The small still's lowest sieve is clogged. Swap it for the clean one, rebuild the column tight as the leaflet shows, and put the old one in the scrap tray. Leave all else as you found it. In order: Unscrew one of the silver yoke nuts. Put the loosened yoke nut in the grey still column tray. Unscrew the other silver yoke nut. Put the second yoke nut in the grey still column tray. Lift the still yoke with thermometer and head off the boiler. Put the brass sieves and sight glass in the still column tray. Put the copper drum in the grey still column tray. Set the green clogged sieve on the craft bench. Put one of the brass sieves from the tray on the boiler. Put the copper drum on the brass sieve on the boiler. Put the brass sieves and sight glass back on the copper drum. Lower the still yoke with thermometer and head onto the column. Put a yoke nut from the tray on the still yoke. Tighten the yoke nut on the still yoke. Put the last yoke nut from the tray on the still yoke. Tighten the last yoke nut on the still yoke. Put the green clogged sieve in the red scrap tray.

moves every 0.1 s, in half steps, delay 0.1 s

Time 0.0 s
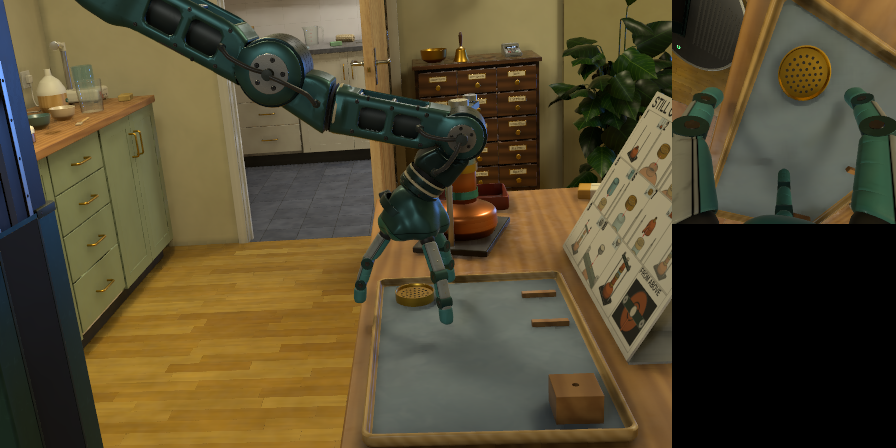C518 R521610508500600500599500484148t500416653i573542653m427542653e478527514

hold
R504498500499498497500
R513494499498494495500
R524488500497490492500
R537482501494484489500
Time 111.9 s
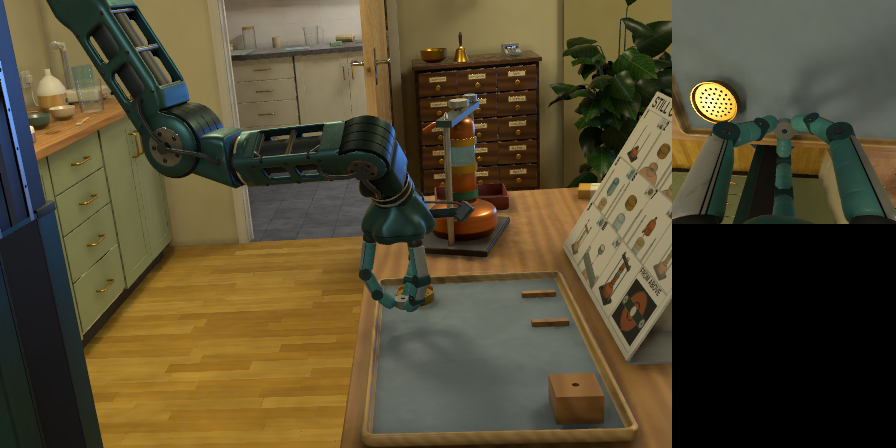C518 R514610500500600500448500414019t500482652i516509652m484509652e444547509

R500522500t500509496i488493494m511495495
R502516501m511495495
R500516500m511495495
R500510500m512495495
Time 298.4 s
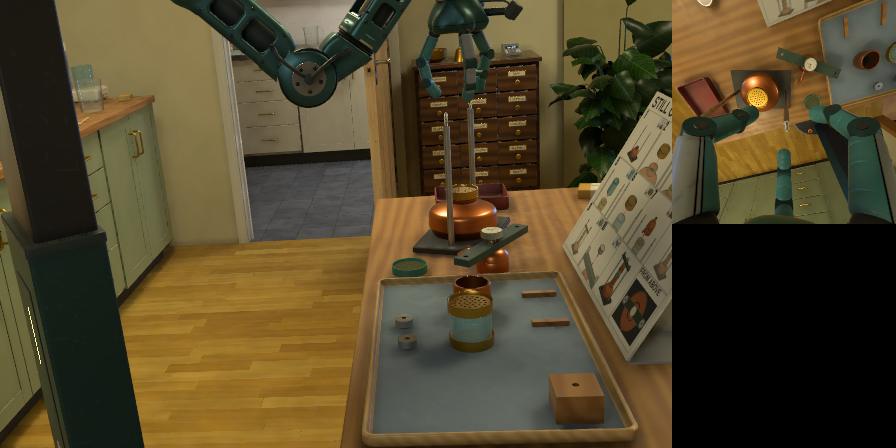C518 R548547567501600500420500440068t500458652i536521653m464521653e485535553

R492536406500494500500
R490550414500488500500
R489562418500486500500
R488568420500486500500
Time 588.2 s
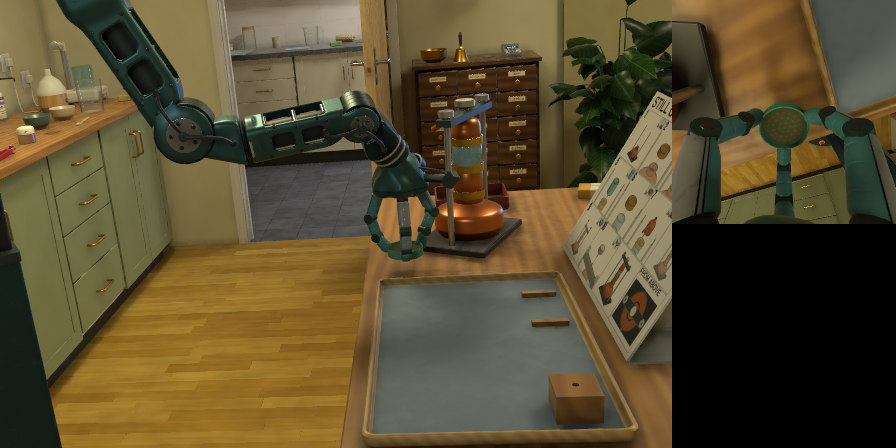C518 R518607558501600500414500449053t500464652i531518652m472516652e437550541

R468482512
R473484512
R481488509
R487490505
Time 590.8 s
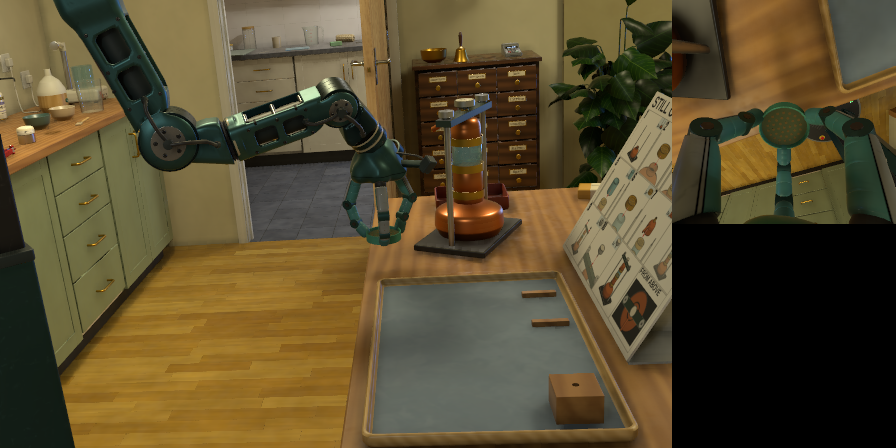C518 R511603563500600500415500447053t500464652i531518652m472516652e431552544

R504498471500506500500 B503500518
R503500469500506500500 B503500520
R504500467500508500500 B503500520
R505500465500508500500 B503500521
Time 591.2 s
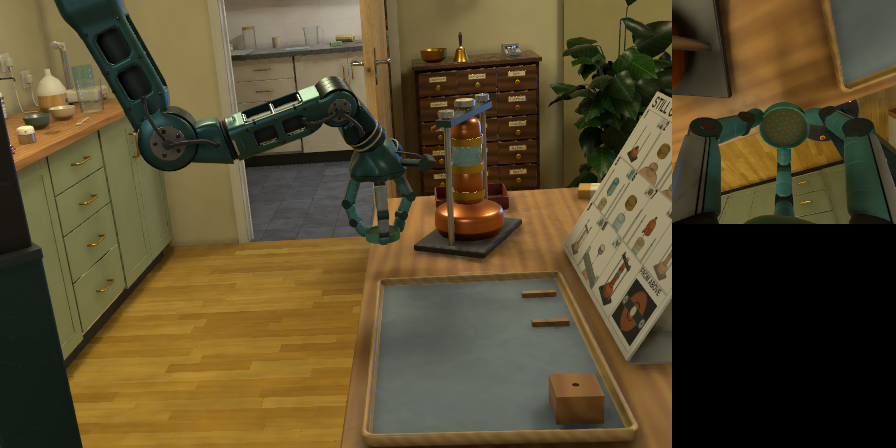C518 R511603564500600500416500446053t500464652i531518652m472516652e431553545

R506498463500508500500 B503500521
R504500462500508500500 B503500522
R505500460500508500500 B503500523
R505498459498508499500 B503500524
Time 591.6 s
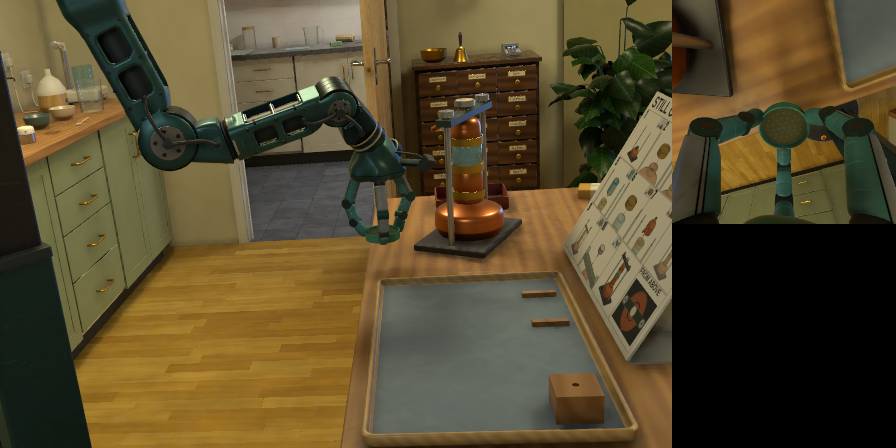C518 R510603565500600500416500446053t500464652i531518652m472516652e431553547

R506498457498508499500 B503500524
R504498456500510500500 B504500524
R504500456500510500500 B504500525
R507500455500510500500 B504500525
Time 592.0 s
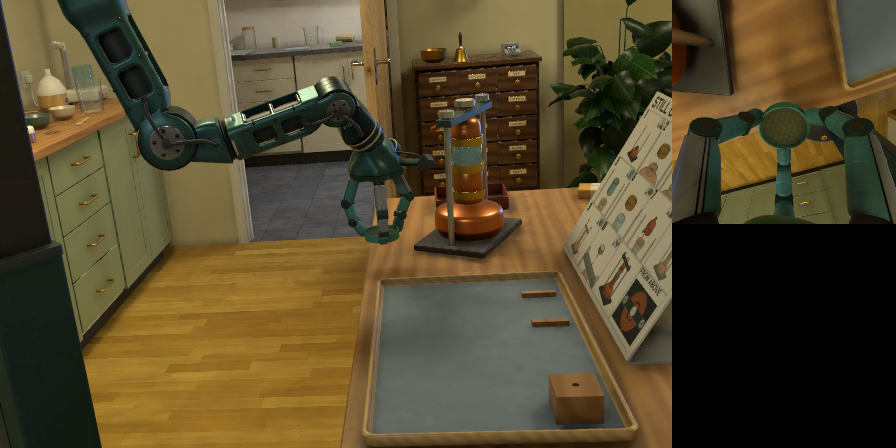C518 R510603565500600500416500446053t500464652i531518652m472516652e430553548

R507500455500510500500 B503500525
R505498454500510500500 B503500526
R505498454498510499500 B503500526
R506498452498510499500 B504500526
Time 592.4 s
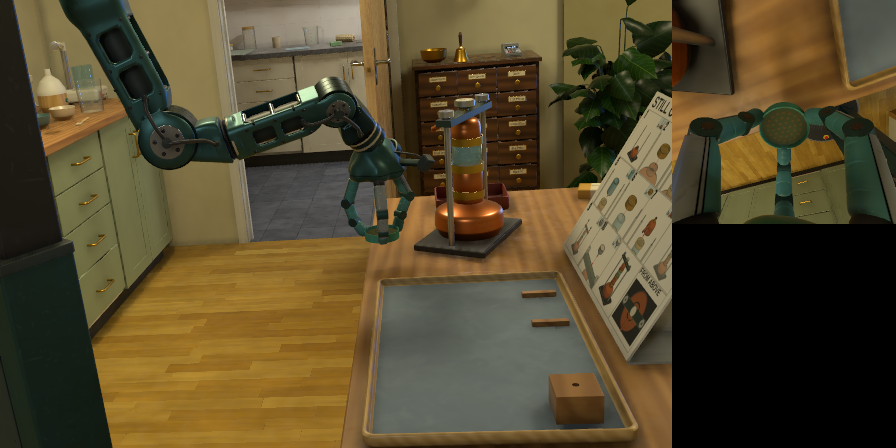C518 R510603566500600500416501445053t500464652i531518652m472516652e430553550

R507498450500510500500 B504500526
R507500450499510502500 B504500527
R508500453499510502500 B504500527
R508500453498510499500 B504500526
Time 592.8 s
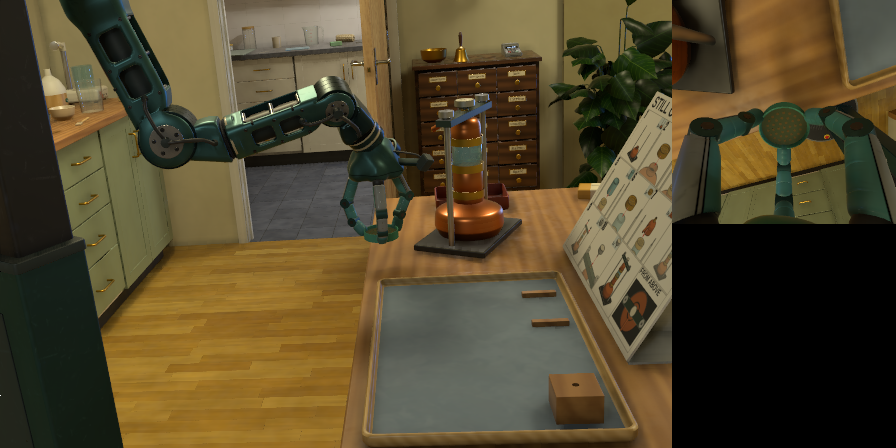C518 R510603566500600500416500445053t500464652i531518652m472516652e430553551

R507498450498510499500 B503500526
R505498450500510500500 B503500526
R507498450500510500500 B504500526
R506500452500510500500 B504500525
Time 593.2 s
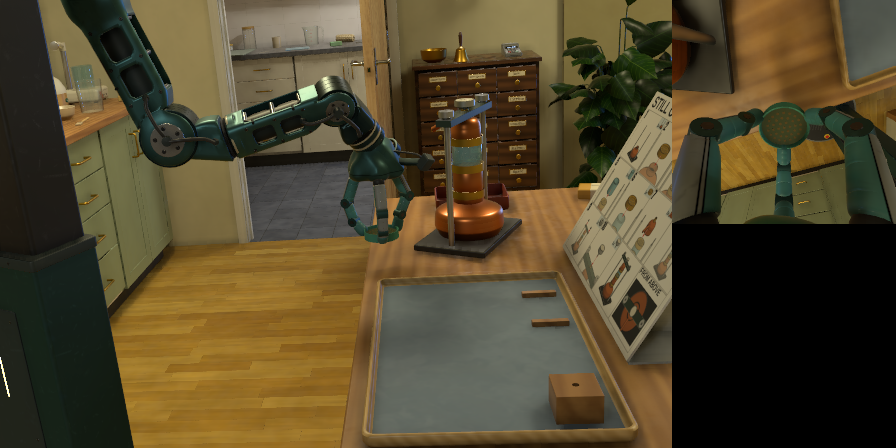C518 R510603566500600500417500445053t500464652i531518652m472516652e430553553

R508500453500510500500 B503500525
R508500453500510500500 B503500525
R505498454498510499500 B504500525
R505498454498510499500i476487490 B504500524
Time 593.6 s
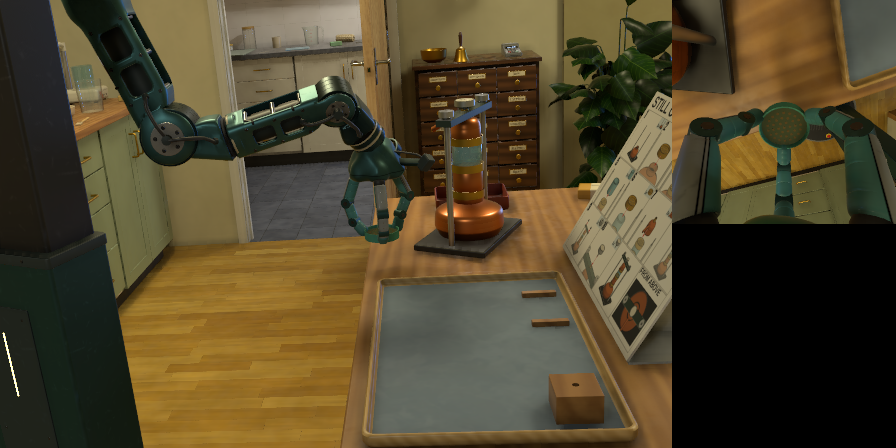C518 R510603566500600500417500445053t500464652i531518652m472516652e430552554

R505500454500510500500 B503500524
R507500455500510500500i475487489 B503500523
R506500457500510500500i475487489 B503500523
R506498457500508500500i476487490 B503500522
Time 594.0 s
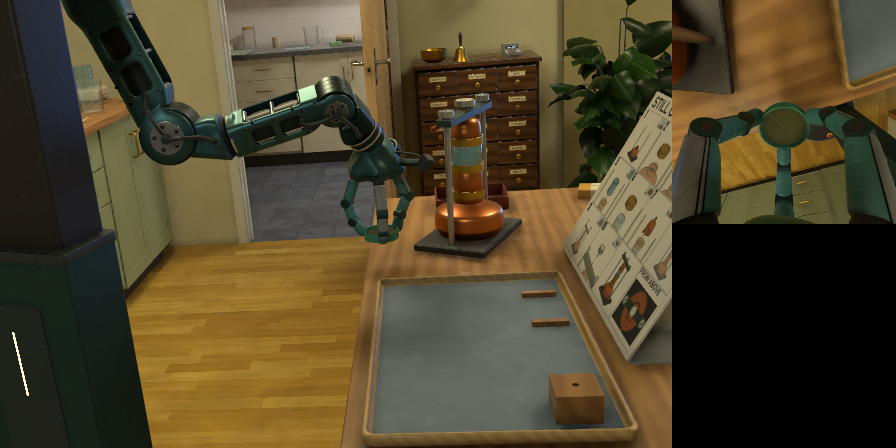C518 R510603566500600500416500445053t500464652i531518652m472516652e430552555

R505498459500508500500 B503500521
R507498459498508499500 B503500520
R506500461498510499500i476487490m520488492 B503500520
R506500461500508500500 B503500519
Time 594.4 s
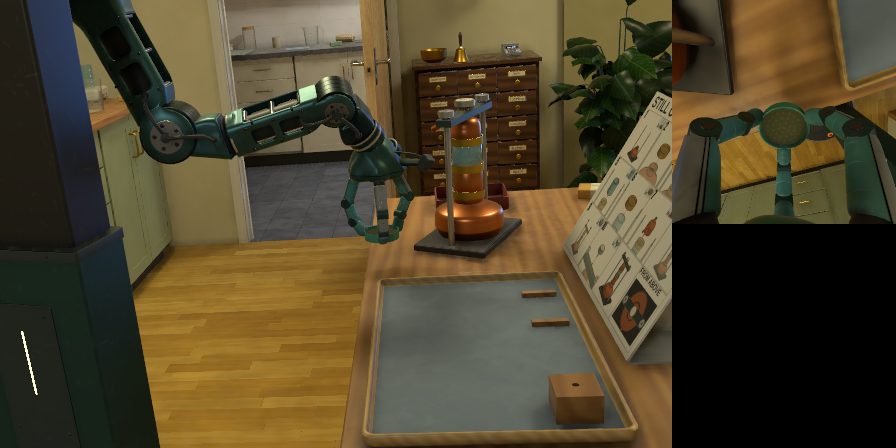C518 R511603565501600500416500445053t500464652i531518652m472516652e430552556

R505498465500508500500i476487490 B503500518
R505498465500508500500i476487490 B502500517
R504500467500508500500i476487490m520488492 B502500517
R504500467500506500500i476488490 B502500516
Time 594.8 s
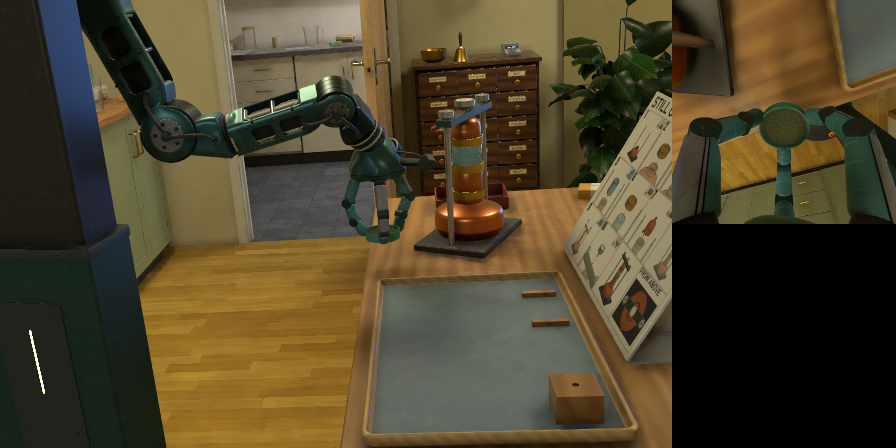C518 R511603565500600500416500446053t500464652i531518652m472516652e430552557

R505498469498506499500i476488490m520488492 B502500515
R504498471500506500500i476488490 B502500513
R503500473500506500500i476488490 B502500512
R503500475500506500500t500518494i476488490 B502500511
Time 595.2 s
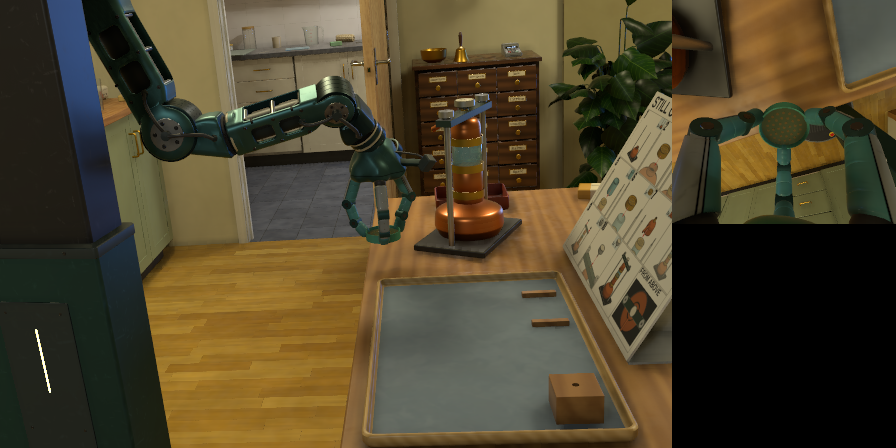C518 R511603564500600500416500446053t500464652i531518652m472516652e430551557

R504498477500506500500i476488490 B501500511
R503498479i476488490 B501500509
R502500481500504500500i476488490 B501500508
R501500483i476488490 B501500507
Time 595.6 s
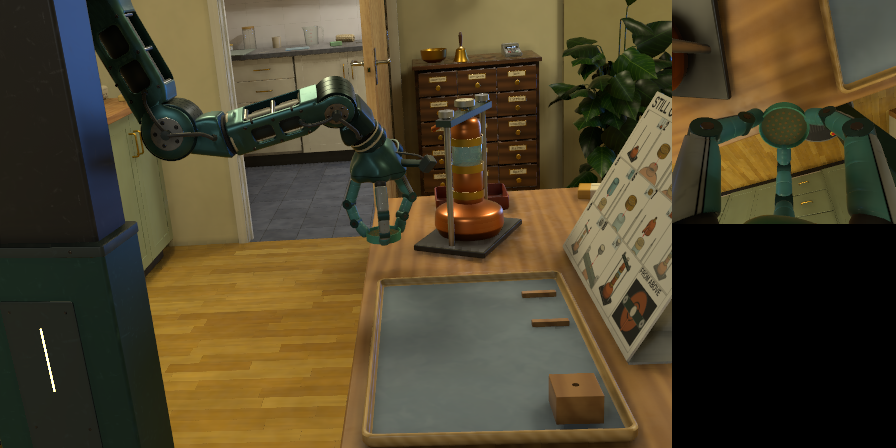C518 R511603563500600500416500446053t500464652i531518652m472516652e430551558

R502498486498504499500i476488490 B501500506
R503498488i475488490 B501500505
R502498490500502500500i475488490 B501500504
R501500492500502500500i475488490
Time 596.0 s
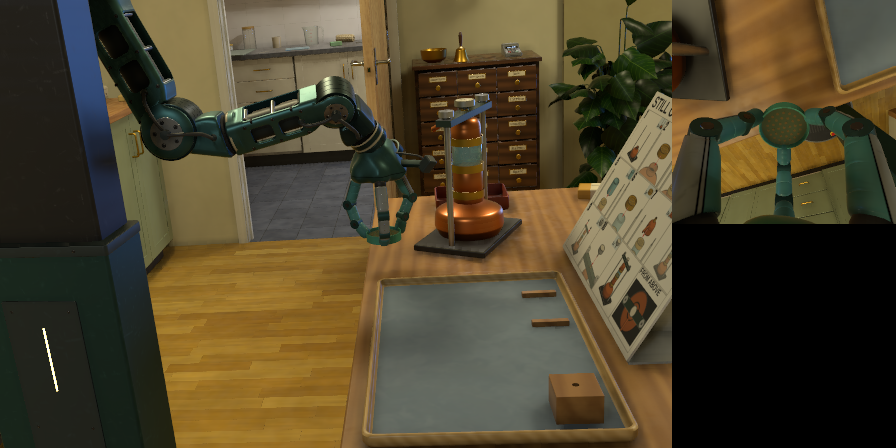C518 R511603563501600500415500447053t500464652i531518652m472516652e430551558

R501500492500502500500i475488490m520488492
R503500488500504500500i475488490
R504498486i475488490m520488492
R501498487i475488490 B502500500
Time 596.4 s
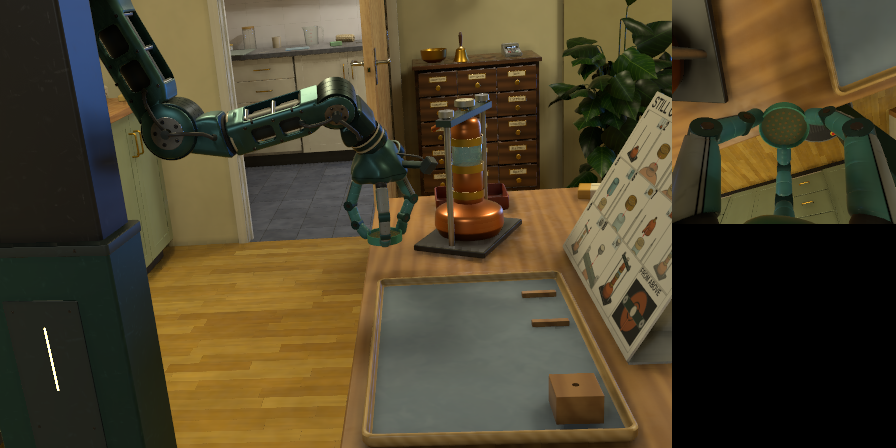C518 R512603561500600500414500449053t500464652i531518652m472516652e431551557

R500498491i475488490 B503500500
R498500495i475488490 B504500500
R497500492i475488490 B505500500
R497500488i475488490 B507500500
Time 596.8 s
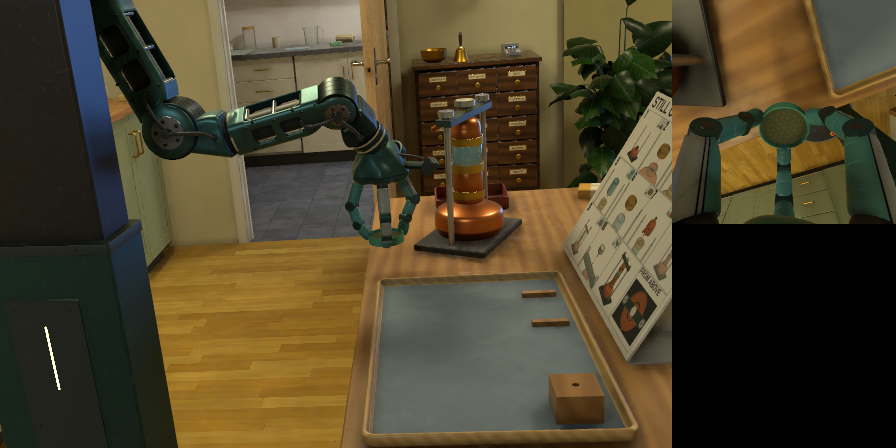C518 R512603560501600500414500449053t500464652i531518652m472516652e431551558

R498498486i475488490 B507500500
R496498485i475488490 B508500500
R497498483i475488490 B509500500
R496500480i475488490 B510500500
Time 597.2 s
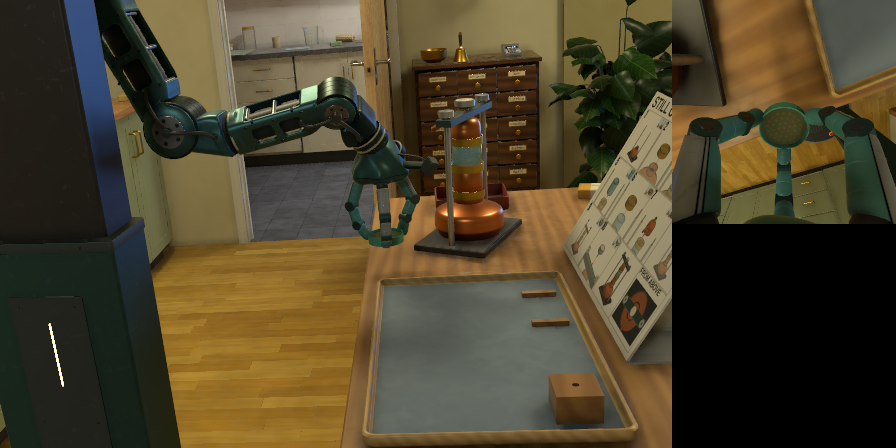C518 R512603560501600500414500449053t500464652i531518652m472516652e431551561

R496500479i475488490 B510500501
R496500479i475488490 B511500501
R495498476i475488490 B512500500
R494498473i475488490 B513500500
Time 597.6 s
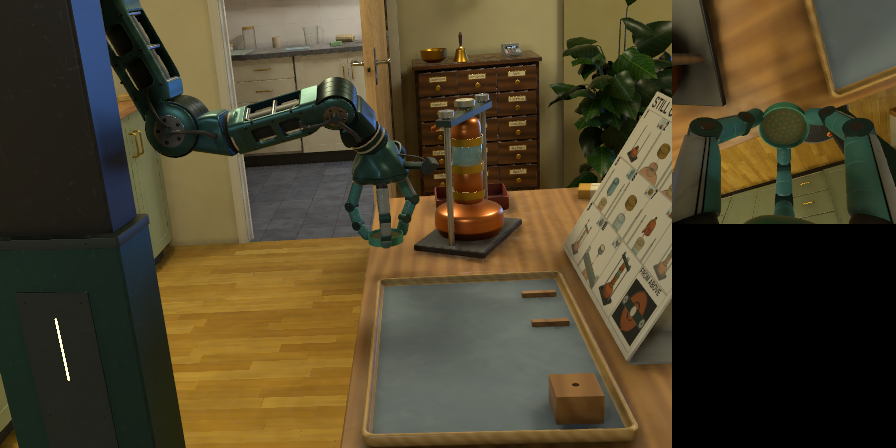C518 R512603560501600500414500449053t500464652i531518652m472516652e432551564

R494498473i475488490 B514500500
R495500472i475488490 B515500501
R495500472i475488490 B515500500
R494500469i475488490 B515500500
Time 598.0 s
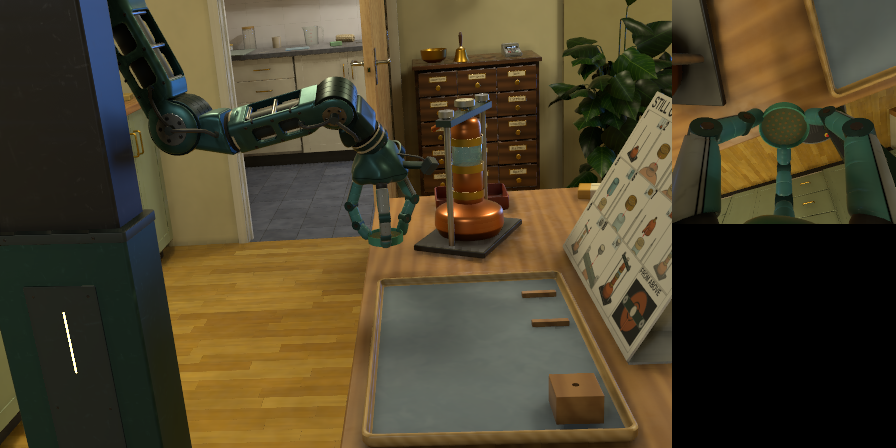C518 R512603560501600500414501449053t500464652i531518652m472516652e433551567

R494498469i475488490 B516500500
R495498467i475488490 B516500501
R493500466i475488490m519488492 B517500501
R493500466i475488490m519488492 B517500500
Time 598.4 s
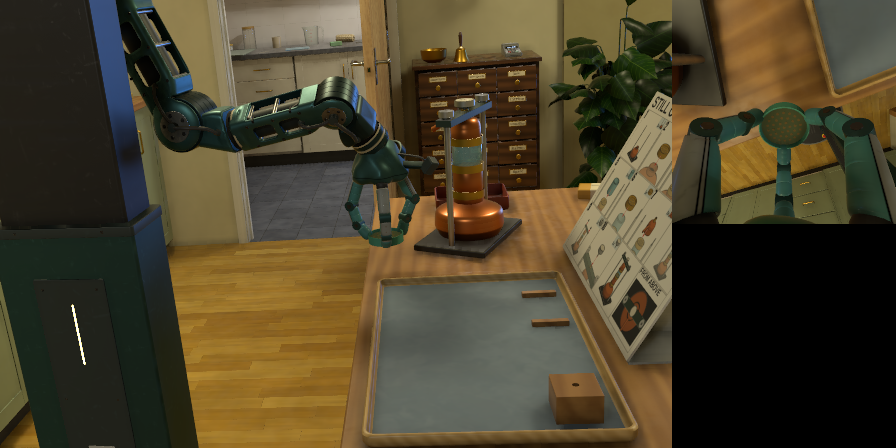C518 R512603560501600500414501449053t500464652i531518652m472516652e434551572

R493500466i475488490m519488492 B518500500
R493498466i475488490m519488492 B518500500
R492498464i475488490m519488492 B518500500
R494498464i475488490m519488492 B518500500
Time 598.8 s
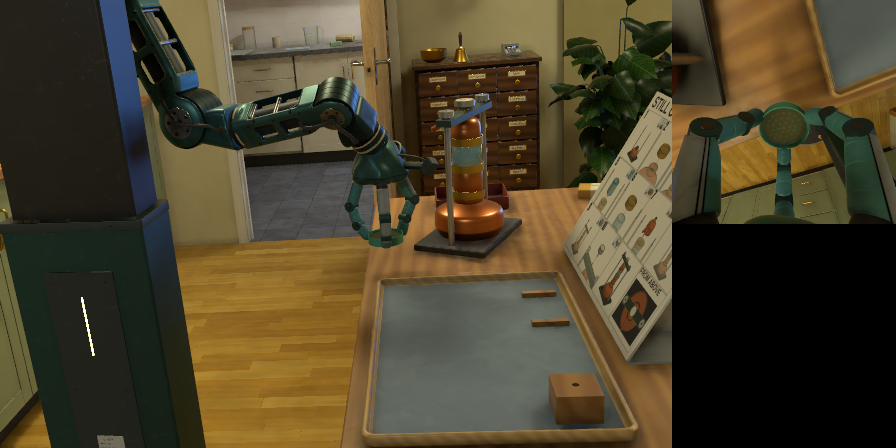C518 R512603560501600500414500449053t500464652i531518652m472516652e435550576

R495500463i475488490m519488492 B518500501
R494500464i475488490m519488492 B518500501
R492500464i475488490m519487492 B518500500
R492498464i475488490m519487492 B518500500
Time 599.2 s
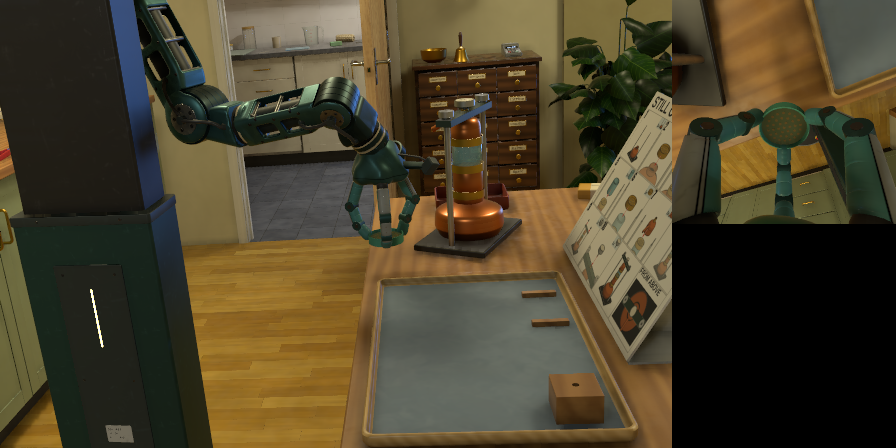C518 R512603560501600500414501448053t500464652i531518652m472516652e437549581

R493498466i475488490m519487492 B518500500
R493498466i475488490m519487492 B517500500
R493500466i475488490m519487492 B517500500
R494500464i475488490m519487492 B517500500
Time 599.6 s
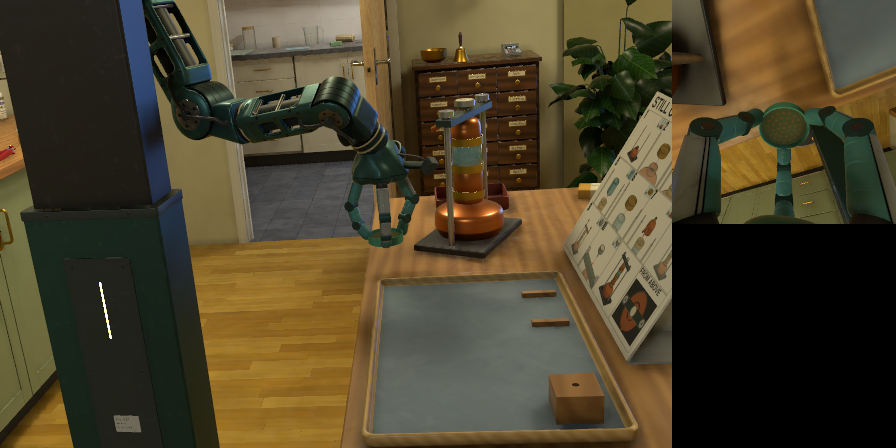C518 R512603560501600500414500448053t500464652i531518652m472516652e439548585

R495500467i475488490m519487492 B517500501
R494498469i475488490m519487492 B516500501
R493498471i475489490m519487492 B516500500
R494498469i475489490m519487492 B515500500
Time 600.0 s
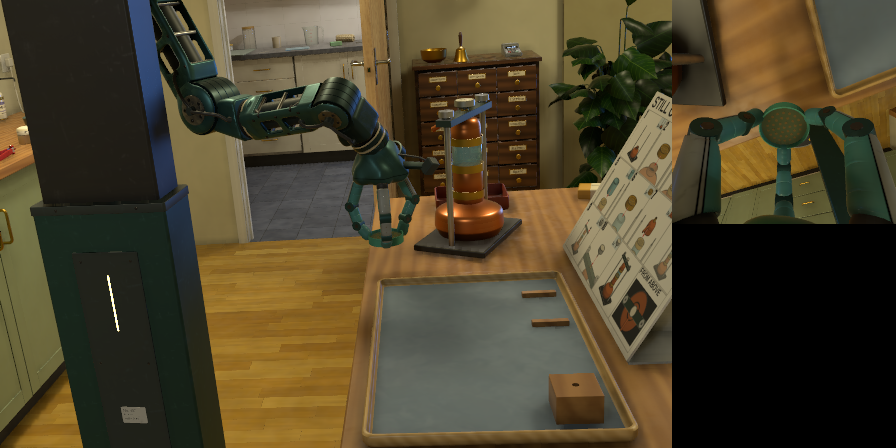C518 R512603560501600500414500448053t500464652i531518652m472516652e442547588

R495500472i475489490m519487492 B514500500
R495498472i475489490m519487492 B514500500
R494498473i475489490m519487492 B514500500
R495500476i475489490m519487492 B513500500
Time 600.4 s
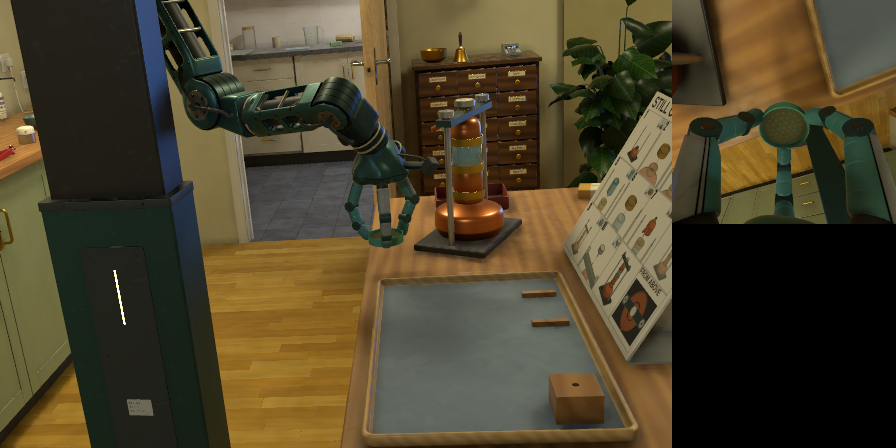C518 R512603560501600500414500448053t500464652i531518652m472516652e444545591

R495500478i475489490m519487492 B511500500
R496498479i475489490m519487492 B511500500
R496498479i475489490m519487492 B510500500
R496500480i475489490m519487492 B509500500
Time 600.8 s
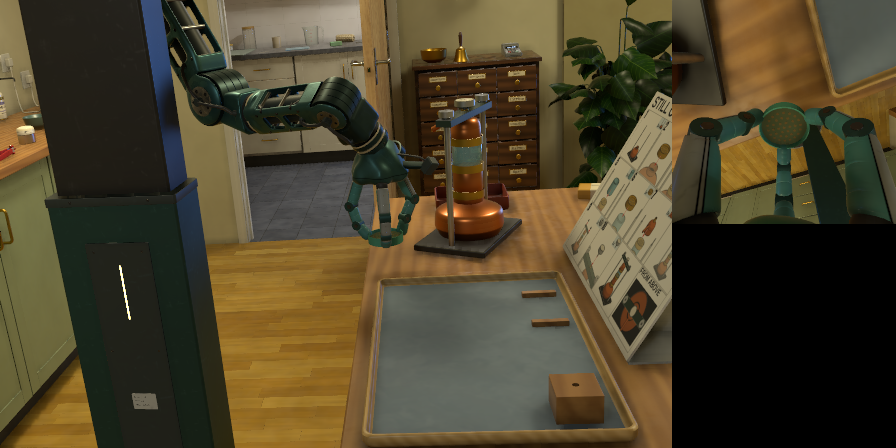C518 R512603560501600500414500448053t500464652i531518652m472516652e445544593

R497500483i475489490m519487492 B508500500
R498498486i475489490m519487492 B507500500
R499498488i475489490m519487492 B506500501
R498498490i475489490m519487492 B506500500
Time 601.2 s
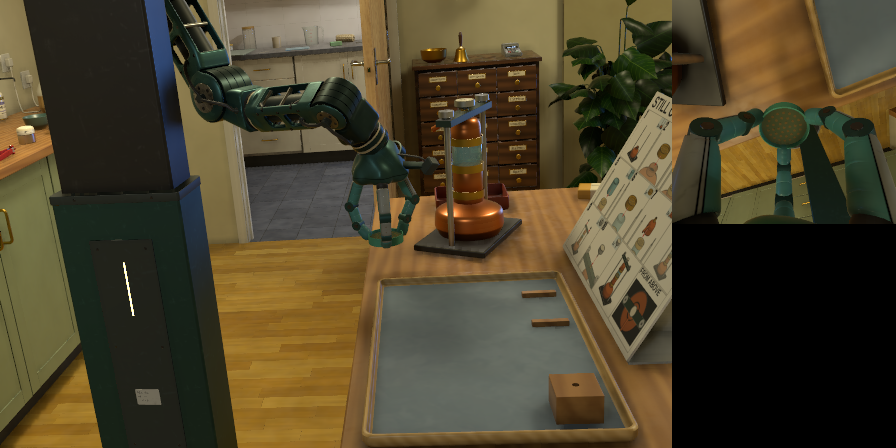C518 R512603560501600500414500448053t500464652i531518652m472516652e446543594

R498498490i475489490m519487492 B505500500
R497500492i475489490m519487492 B504500500
Ri475489490m519487492
R499500497i475489490m519487492
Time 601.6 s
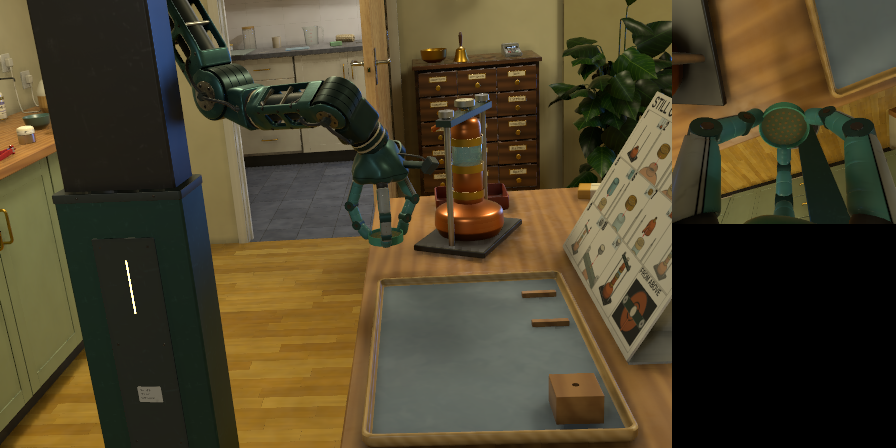C518 R512603561501600500414500448053t500464652i531518652m472516652e447543595

R501498498i475489490m519487492
R502498501500502500500i475489490m519487492 B501500499
Ri475489490m519487492 B501500498
Ri475489490m519487492 B501500496
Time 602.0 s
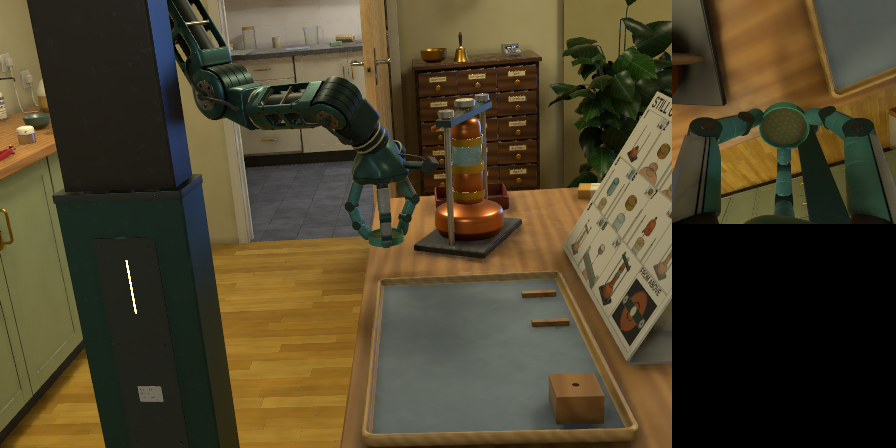C518 R512603560501600500414500449053t500464652i531518652m472516652e447543595

R499500502500498500500i475489490m519487492 B500500495
R499500502i475489490m519487492 B501500493
R501500503i475489490m519487492 B501500492
R504498506500498500500i475489490m519487492 B501500491
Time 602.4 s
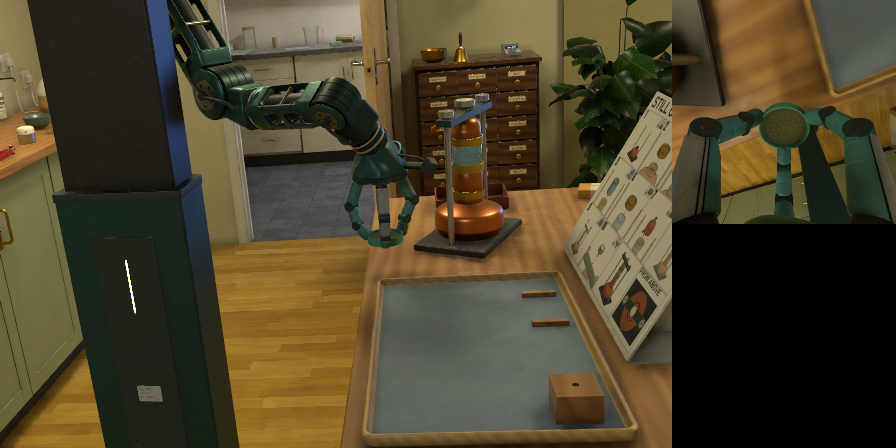C518 R511603559501600500413500450053t500464652i531518652m472516652e447543595

R505498509i475489490m519487492 B501500491
R505498509500496500500i475489490m519487492 B502500489
R504500511500496500500i475489490m519487492 B502500488
R506500511500496500500i475489490m519487492 B502500487
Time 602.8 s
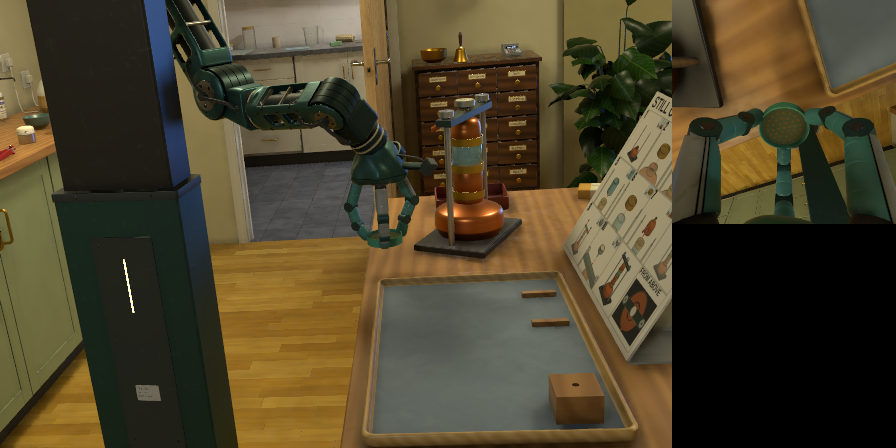C518 R511603559500600500413500450053t500464652i531518652m472516652e447543595

R506500511500496500500i475489490m519487492 B502500486
R508498512500494500500i475489490m519487492 B503500485
R507498514500494500500i475489490m519487492 B503500483
R508498517500494500500i475489490m519487492 B503500483
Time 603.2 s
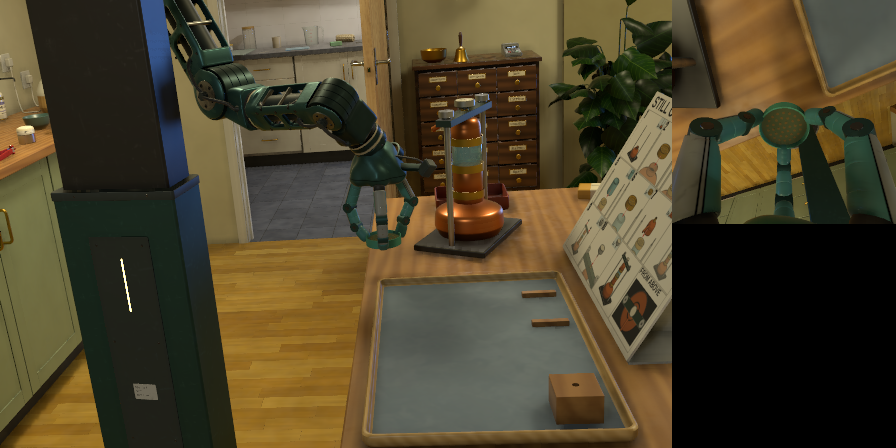C518 R511603558500600500413500451053t500464652i531518652m472516652e447543595

R507500519500494500500i475489490m519487492 B503500482
R509500519500494500500i475489490m519487492 B503500481
R511500520500494500500i475489490m519487492 B503500480
R511498520500492500500i475489490m519487492 B503500479
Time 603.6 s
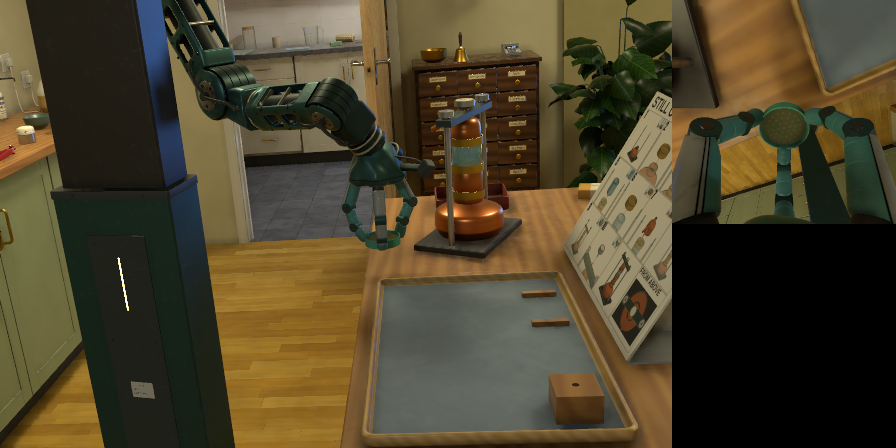C518 R510603558500600500412500452053t500464652i531518652m472516652e448543595

R511498520500492500500i475489490m519487492 B503500478
R512498523500492500500i475489490m519487492 B503500477
R512500523500492500500i475489490m519487492 B504500477
R513500525500490500500i475489490m519487492 B504500477
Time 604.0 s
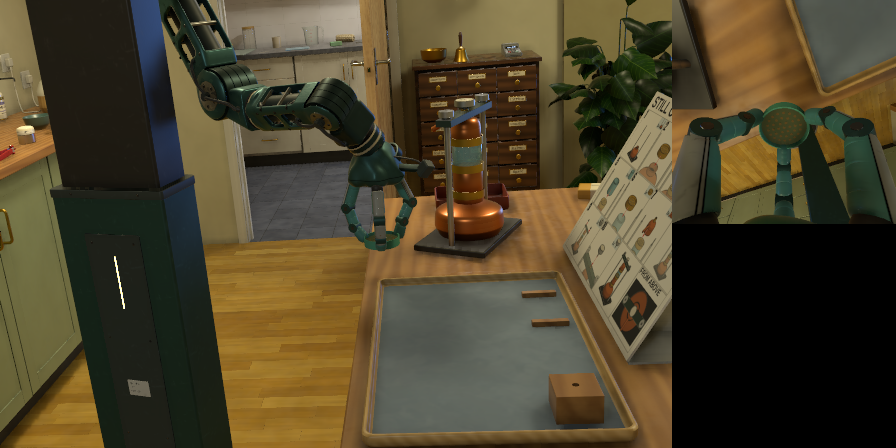C518 R510603556500600499412500452053t500464652i531518652m472516652e448543596

R515500526501490498500i475489490m519487492 B504500476
R515498526501492498500i475489490m519487492 B504500475
R513498525500492500500i475489490m519487492 B504500475
R513498525500490500500i475489490m519487492 B504500475
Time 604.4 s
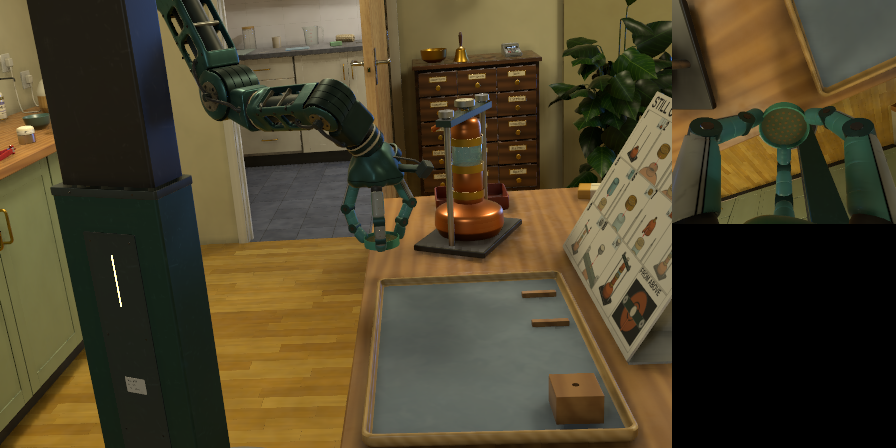C518 R510603556501600500412500453053t500464652i531518652m472516652e449544597

R514500528500490500500i475489490m519487492 B504500475
R514500528500490500500i475489490m519487492 B504500474
R516500529500490500500i475489490m519487492 B504500474
R514498528500490500500i475489490m519487492 B504500473
